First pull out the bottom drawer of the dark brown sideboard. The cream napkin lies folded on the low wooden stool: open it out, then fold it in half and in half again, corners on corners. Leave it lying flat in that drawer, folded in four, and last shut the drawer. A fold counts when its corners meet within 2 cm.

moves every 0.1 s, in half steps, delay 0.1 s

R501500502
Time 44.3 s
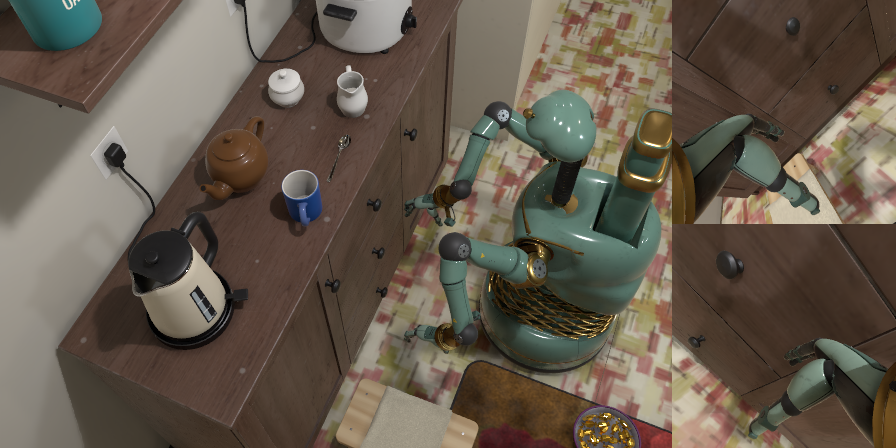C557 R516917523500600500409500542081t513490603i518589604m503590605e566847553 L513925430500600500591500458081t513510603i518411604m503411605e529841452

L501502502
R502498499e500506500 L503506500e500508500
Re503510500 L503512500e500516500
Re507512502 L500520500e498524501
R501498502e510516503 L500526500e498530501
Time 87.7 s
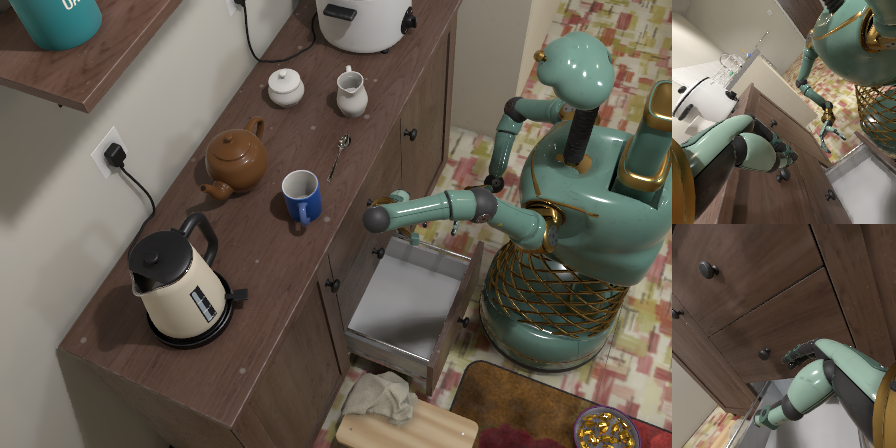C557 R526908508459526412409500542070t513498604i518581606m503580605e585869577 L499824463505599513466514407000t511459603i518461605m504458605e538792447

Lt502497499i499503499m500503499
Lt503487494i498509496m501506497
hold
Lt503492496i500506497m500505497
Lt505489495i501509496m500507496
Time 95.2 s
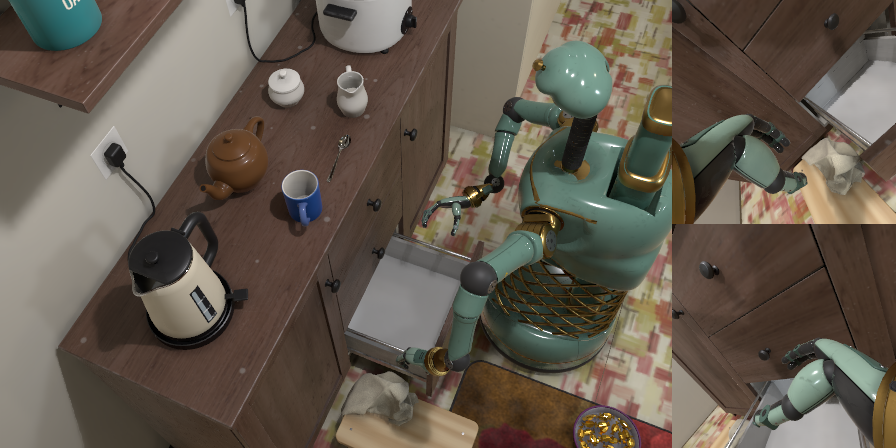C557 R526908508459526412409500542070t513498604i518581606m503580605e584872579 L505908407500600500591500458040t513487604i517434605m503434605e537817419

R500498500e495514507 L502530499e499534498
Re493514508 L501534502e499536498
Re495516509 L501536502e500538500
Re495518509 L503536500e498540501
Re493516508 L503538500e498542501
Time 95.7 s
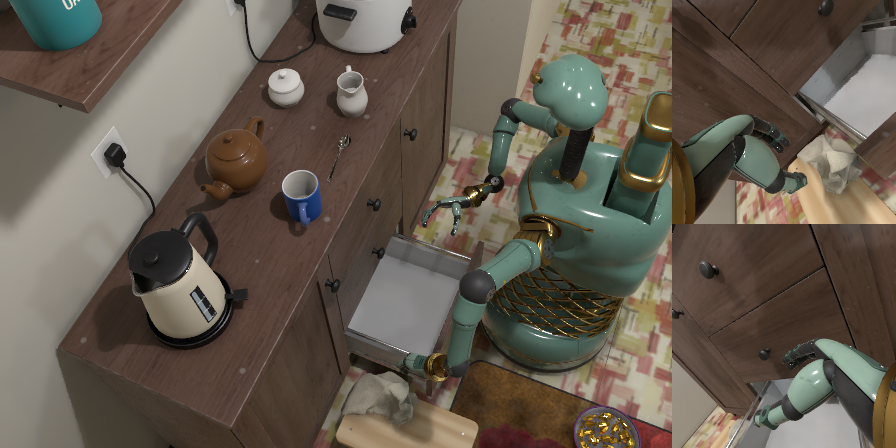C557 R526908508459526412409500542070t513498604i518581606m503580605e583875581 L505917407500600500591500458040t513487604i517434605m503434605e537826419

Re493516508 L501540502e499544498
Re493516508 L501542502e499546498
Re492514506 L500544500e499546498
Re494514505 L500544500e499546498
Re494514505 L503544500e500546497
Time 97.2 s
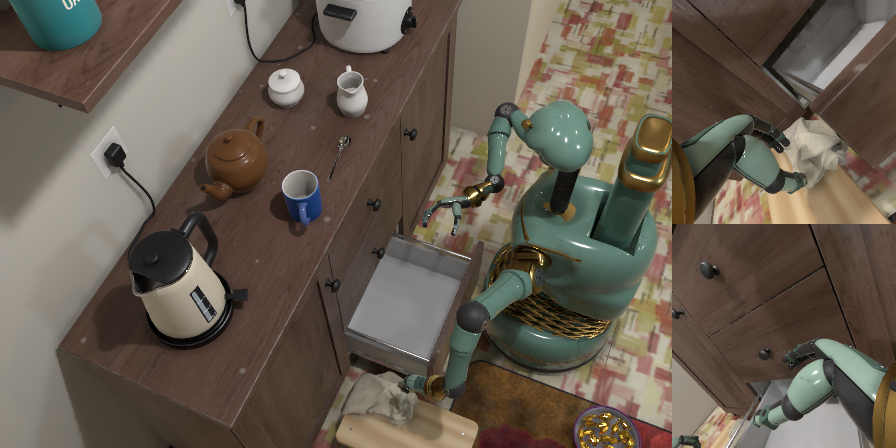C557 R526908508459526412409500542070t513498604i518581606m503580605e581885586 L505953407500600500591500458040t513487604i517434605m503434605e537861418

Re502506499 L503532500e498536504
Re503506498 L503528500e498534504
Re503506498 L500526500e500530503
Re503506498 L500522500e500528500
R503502500e503506498 L501520502e500522500
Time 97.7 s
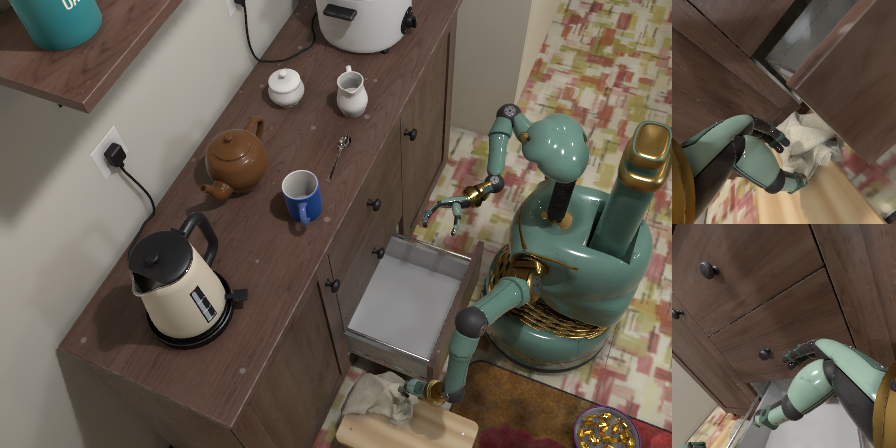C557 R526908508459526412409500542070t513498604i518581606m503580605e582886586 L505961407500600500591500458040t513487604i517434605m503434605e537870419

Re502504499 L501518502e499520498
Re502504499 L500514500e499516498
L502510499e500512500
L501506502
L501502502
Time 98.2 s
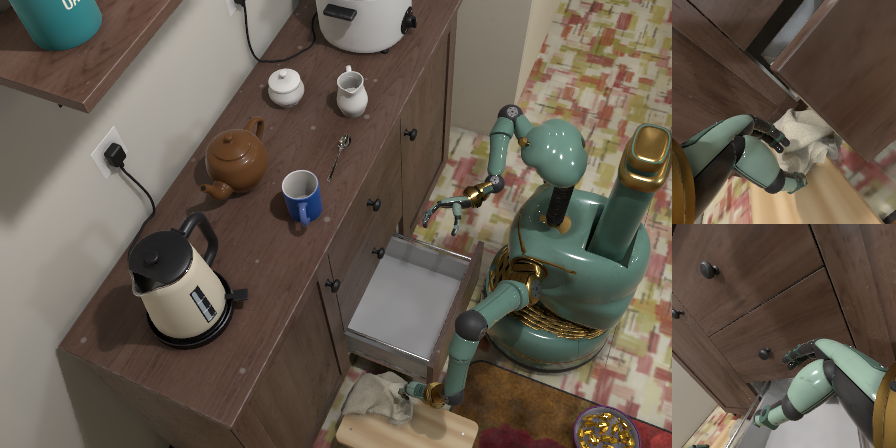C557 R526908508459526412409500542070t513498604i518581606m503580605e583887586 L505965407500600500591500458040t513487604i517434605m503434605e537875419

R500500500
hold
hold
L507510502499500498500
L514522504498500494500
L521532507497500492500
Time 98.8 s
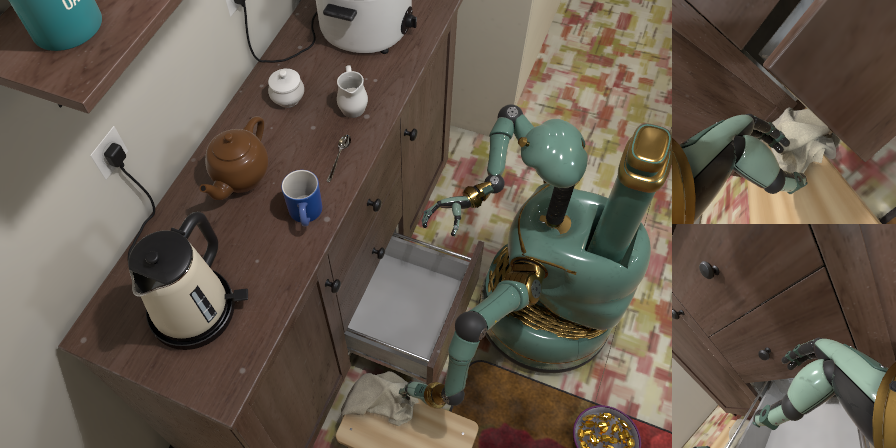C557 R526908508459526412409500542070t513498604i518581606m503580605e583887586 L506967408501600499591499458040t513487604i517434605m503434605e537875418

L523536510495500491500
L521540511495498491500
L517542512498498491500
L510534510499500496500
L502524506
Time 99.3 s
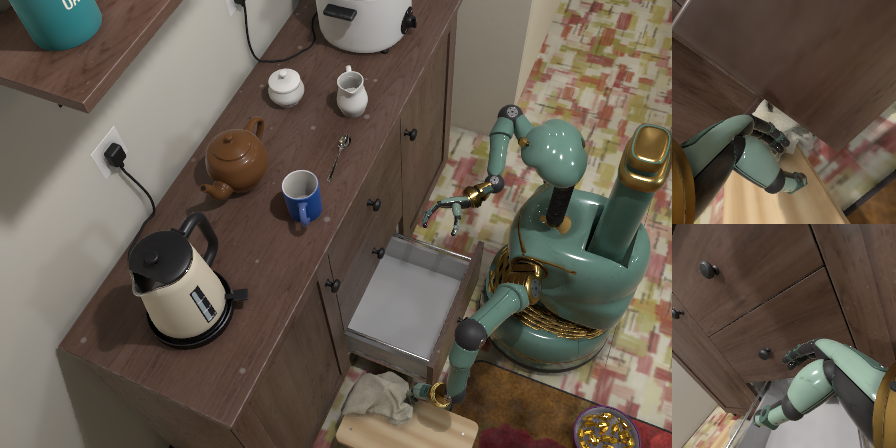C557 R526908508459526412409500542070t513498604i518581606m503580605e583887586 L511977410509600496590490458040t513487604i517434605m503434605e536880416

L501516504
L500510503
L498504501
hold
L501500502
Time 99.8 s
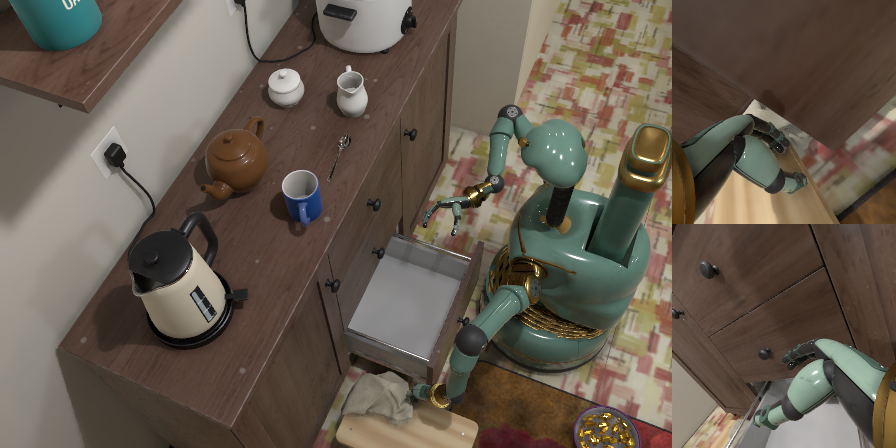C557 R526908508459526412409500542070t513498604i518581606m503580605e583887586 L511981411509599496590490458040t513487604i517434605m503434605e537884414

hold
hold
hold
L500502500
L500504500
hold
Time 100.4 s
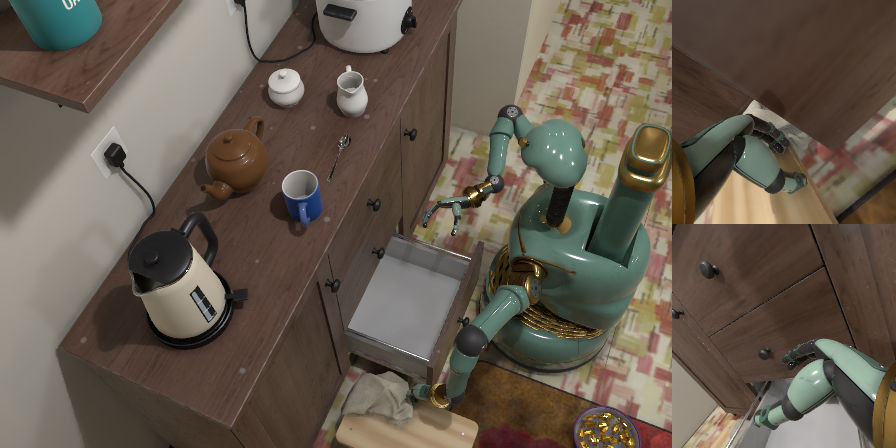C557 R526908508459526412409500542070t513498604i518581606m503580605e583887586 L511981411509600496590490458040t513487604i517434605m503435605e537884413

hold
L506502495
L510504490
L515504480
L519502472m500499501
L521504468
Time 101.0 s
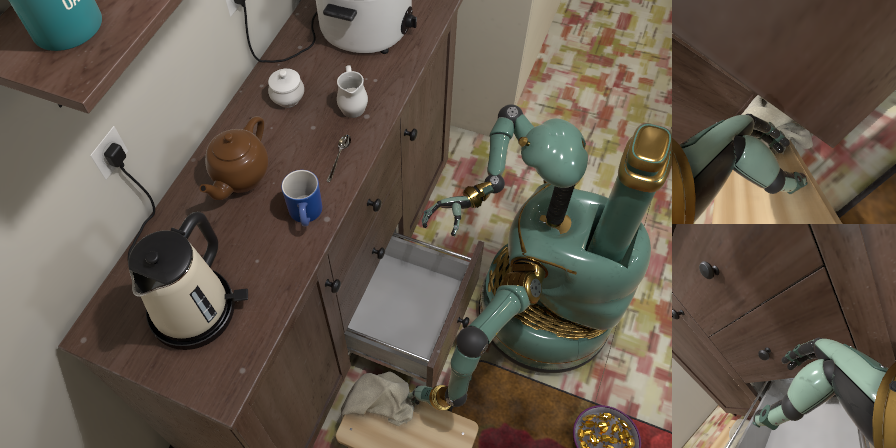C557 R526908508459526412409500542070t513498604i518581606m503580605e583887586 L512981409508600496590491458040t513487604i517434605m503434605e537885413

L522504470i501501501
L524504469
L524504469
L524506469
L522506470
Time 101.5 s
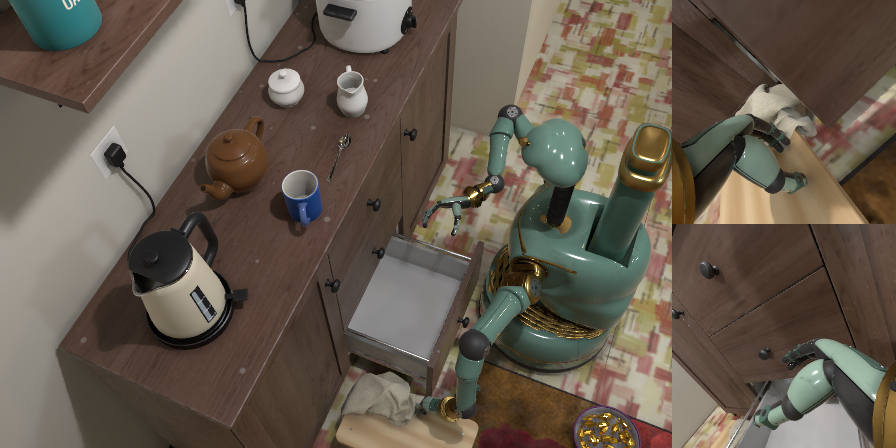C557 R526908508459526412409500542070t513498604i518581606m503580605e583887586 L517981401508600497590491458042t513487604i519433606m504433605e539887411

L519506475i499503499m500501500
L515506480i499504499
L510494487
L505482496
L491468505502500506500i499500500
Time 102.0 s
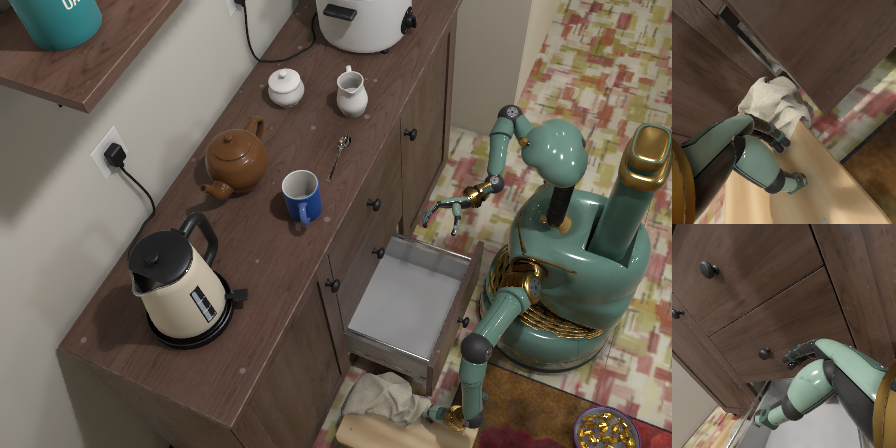C557 R526908508459526412409500542070t513498604i518581606m503580605e583887586 L521980395509600497590491458040t513487604i518436605m504434605e539888410

L483462508504500512500i500499500
L489474506503500510500i500498500
hold
hold
hold
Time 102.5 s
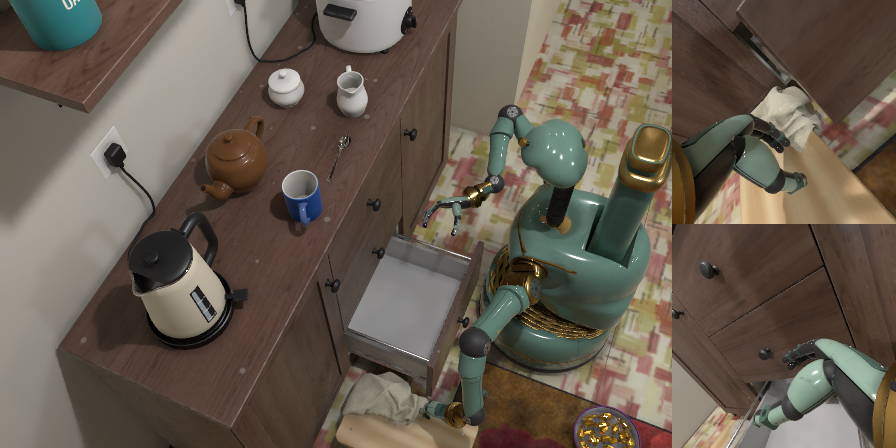C557 R526908508459526412409500542070t513498604i518581606m503580605e583887586 L518974396503600499591497458040t513487604i518434605m504434605e539884412

hold
hold
L500500500
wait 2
L495502507502508503500
L487502513505516506500
L484504518507524509500
L479504522509528511500
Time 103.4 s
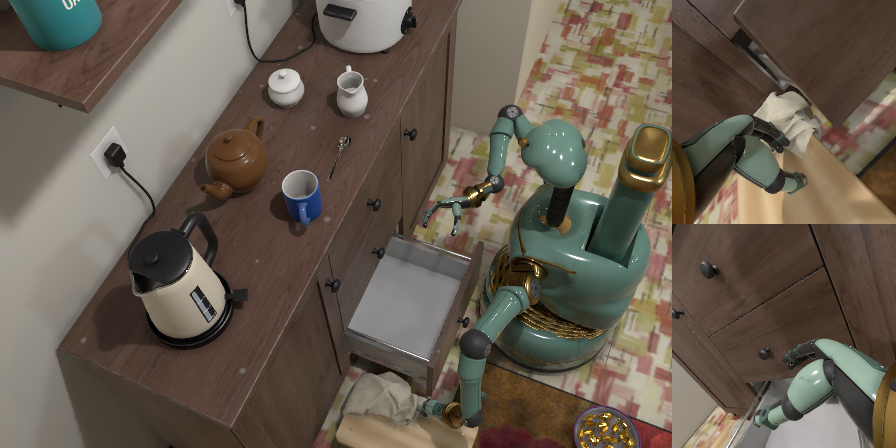C557 R526908508459526412409500542070t513498604i518581606m503580605e583887586 L516975398500600501587501451041t513487604i518434605m504434605e539885411

L477504523510530513500
L477506523510532513500
L479508522510532513500
L482512519507528512500
L489518511505516509500
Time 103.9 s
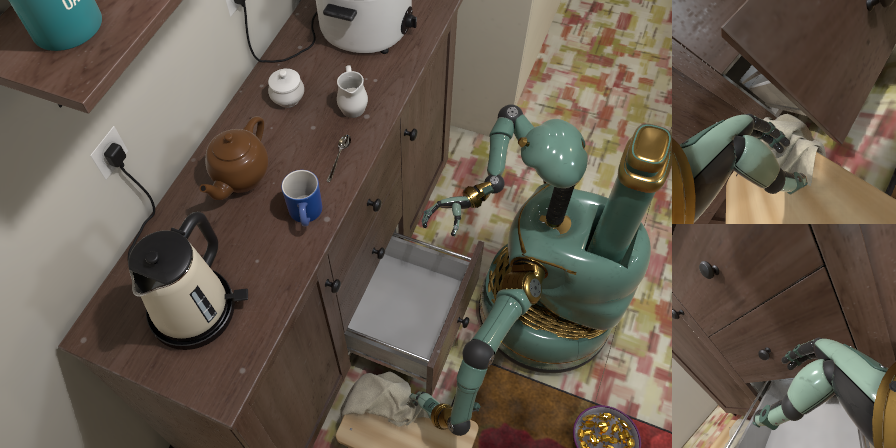C557 R526908508459526412409500542070t513498604i518581606m503580605e583887586 L510977405491599512568515428041t513487604i518434605m504434605e541892408

L495520504
L501518502
L501512502
hold
L503510500
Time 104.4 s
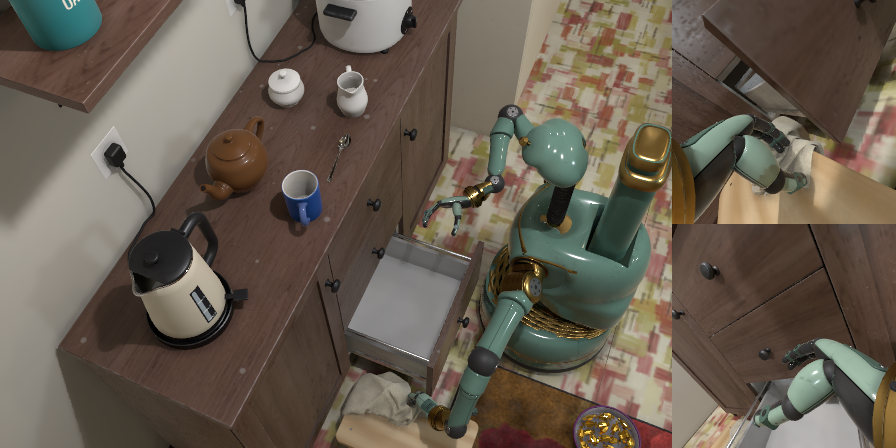C557 R526908508459526412409500542070t513498604i518581606m503580605e583887586 L509980406489598513564517426040t513487604i518434605m504434605e544898406

L506508495
L513508490
L521508481
L527506473t499506501
L531504468t499510502
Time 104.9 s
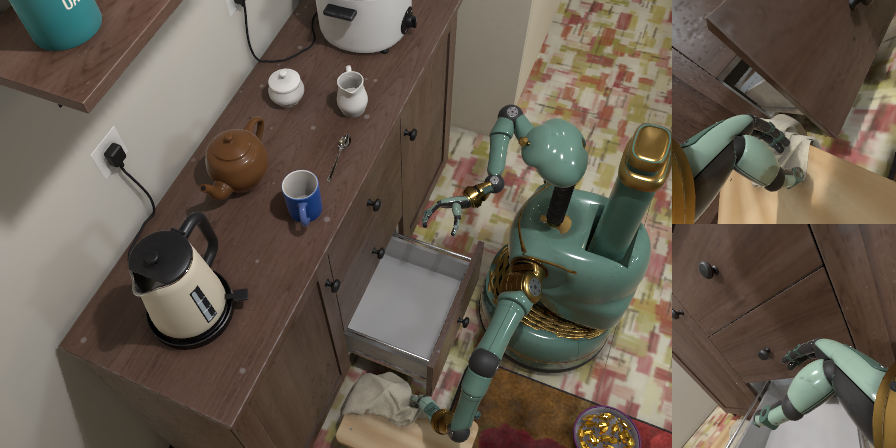C557 R526908508459526412409500542070t513498604i518581606m503580605e583887586 L511981403488598513564518426033t513479603i518434605m504434605e545899405

L532504467t499512502
L532506470t499513501
L527506476499500498500t499515501
L516508485492500493500t499516501
L508512494486498488500t499517501
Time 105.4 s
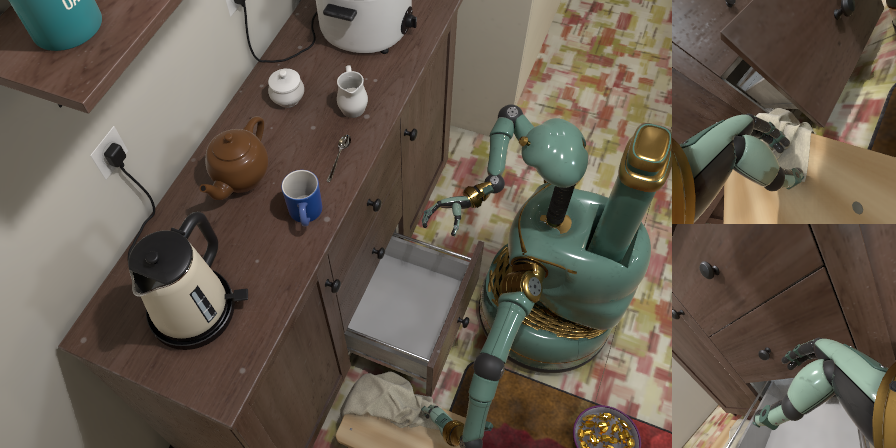C557 R526908508459526412409500542070t513498604i518581606m503580605e583887586 L518980395489599513564517425034t513481604i518434605m504434605e547902404

L504514499483500485500t499518501
L504514502485500484500t499519500
L504514499490500490500t499520500
L506512498t499520500
hold
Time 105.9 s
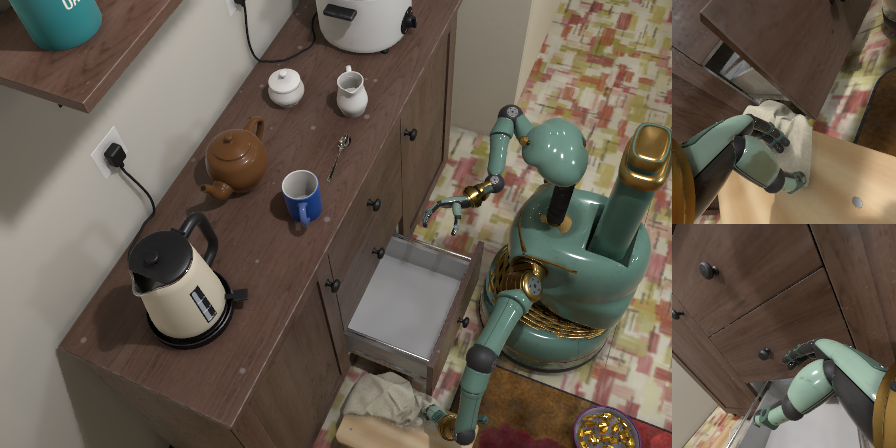C557 R526908508459525412409500542070t513498604i518581606m503580605e583887586 L518981395500600500565500424040t513487604i518434605m504434605e543897406

Lt500502500i500502500m500501499
Lt501490499i500505500m500503499
Lt502481497i500510499m500506499
Lt502479497i500511498m500506499
L502510503t502483497m500505499
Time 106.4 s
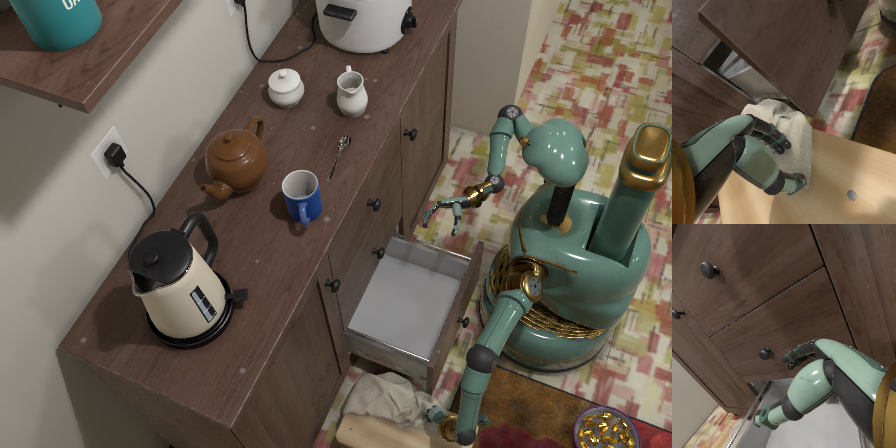C557 R526908508460526412409500542070t513498604i518581606m503580605e583887586 L519981394500600499566499425033t512485604i518441605m504438604e543897406

L501510504t501506501i500491501m500495501
Lt500514503
L501506502t500517503i500488502m500493502
R500500497 L504508499t500517502i500492501m500496501
Lt500518501i500498500m500499500
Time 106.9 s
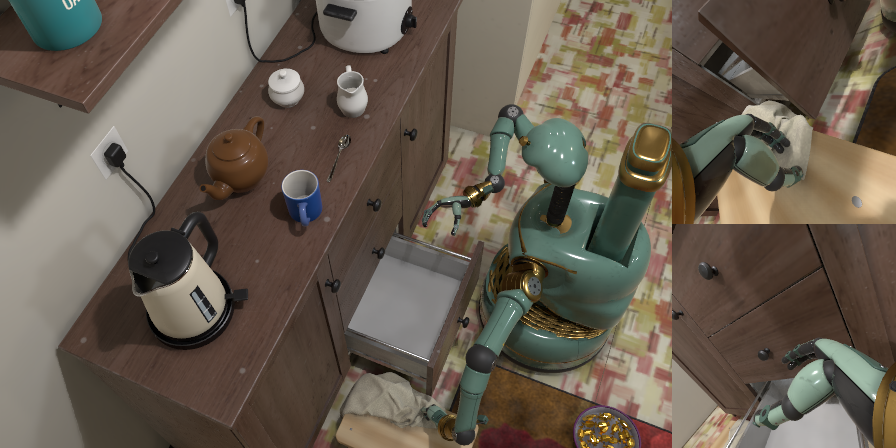C557 R526908508459526412409500542070t513498604i518581606m503580605e583887586 L518981395500600500565501424032t513479603i518434605m504435605e543897407

R502500499 L506510498t499519501i500501500
R500500497 L508510497t499518501
Lt499517501
Lt499516501
hold
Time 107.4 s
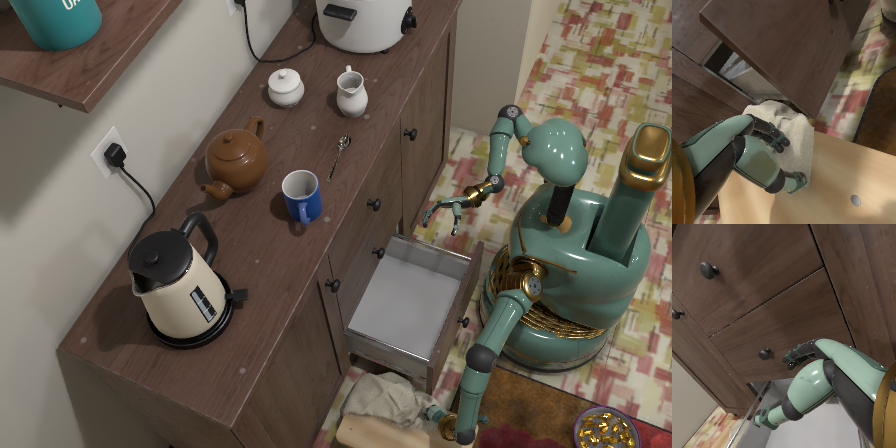C557 R526908508459525412409500542070t513498604i518581606m503580605e583887586 L518981395500600500565500424040t513487604i518434605m504434605e543897407

L504512499
hold
Lt500510499
Lt500508499
hold
Lt500506499
L506510498t499505500
L504506499
